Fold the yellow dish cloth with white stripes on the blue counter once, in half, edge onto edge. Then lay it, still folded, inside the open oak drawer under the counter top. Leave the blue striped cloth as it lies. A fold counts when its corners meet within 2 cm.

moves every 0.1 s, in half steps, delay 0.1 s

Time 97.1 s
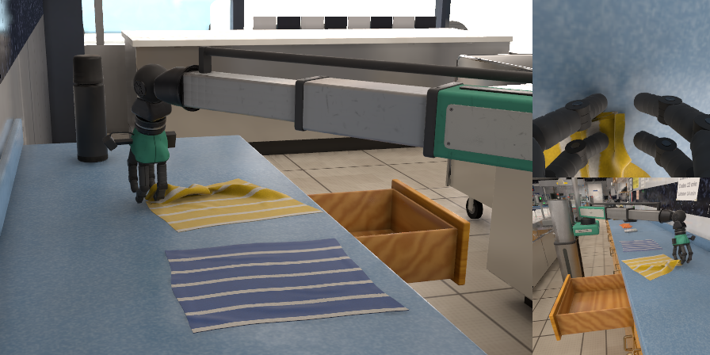C515 R438604608487594530461467586020t519482646i518518646m482518646r482481646e466546575

R499504502493500497500t500504500i500496500m500496500r500504500
R500504500494500498500t500505500i500495500m500495500r500504500
R500504500494500498500t500504500i500496500m500496500r500504500
R499504502494500498500t500504500i500495500m500495500r500504500
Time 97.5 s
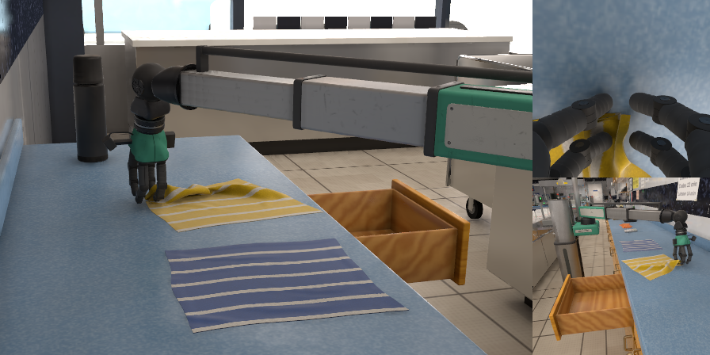C515 R438605608489596525461473588011t519487646i518514646m482514646r482485646e465546577

R499504502496500499500t500505500i500495500m500495500r500504500
Ri500495500m500495500r500504500
Rt500505500i500495500m500495500r500504500
Rt500505500i500495500m500495500r500504500
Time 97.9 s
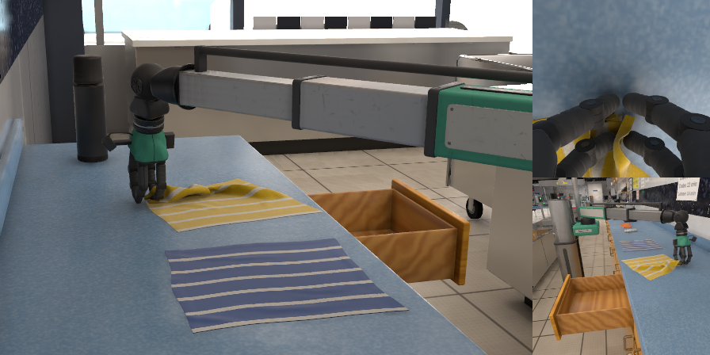C515 R438606608490597522460476589000t519493646i518508647m482508647r482490646e464546579

R501496498504500501500t500505500i500495500m500495500r500504500
R501490498517500506500t500506499i500493499m500494499r500505500
R501480496529500513500t500505499m500494499r500506500
R505468493537500516500t500505499r500507499
